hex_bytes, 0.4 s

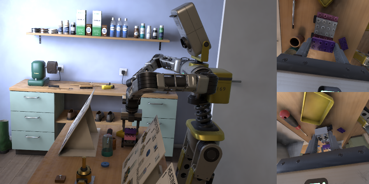R -13 574 1786, 2 85 -53, 100 0 3, 31. L -10 596 1595, -1 97 24, 100 0 2, 63. Base. Camera 706, 1 23 97, 100 -6 0

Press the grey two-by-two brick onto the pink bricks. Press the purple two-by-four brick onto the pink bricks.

800800800800800800FF58137FE830800800800858800800800
